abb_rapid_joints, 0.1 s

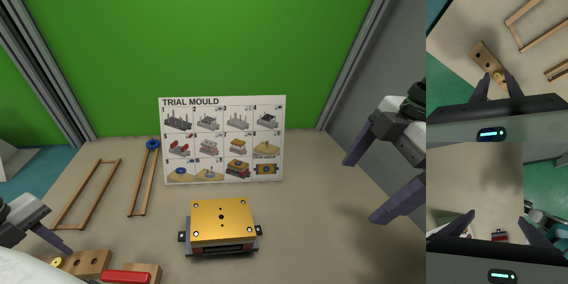R joints 111 38 -96 97 -73 95 -41, 461 -170 220, 0 0 -100, -99 -16 0, 128. L joints 85 135 -103 139 -88 76 87, 131 420 47, -1 -20 -98, 100 -7 0, 42. Torso joints 385. Base. Camera 149 32 514, 71 29 -64, 38 -93 0
T_ROB_R: MoveAbsJ [110.9,38.0,-96.3,97.1,-72.8,94.6,-40.6], vmax, fine, tool0;
T_ROB_R: g_MoveTo 128.0;
T_ROB_L: MoveAbsJ [84.6,135.4,-102.7,138.7,-88.0,76.5,87.2], vmax, fine, tool0;
T_ROB_L: g_MoveTo 42.1;
Set_torso [385.2];
Set_base [0.0,0.0,0.0];

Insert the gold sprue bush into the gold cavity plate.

T_ROB_R: MoveAbsJ [111.0,38.0,-96.3,97.1,-72.7,94.7,-40.6], vmax, fine, tool0;
T_ROB_L: MoveAbsJ [84.4,135.4,-103.1,138.7,-88.3,76.0,87.3], vmax, fine, tool0;
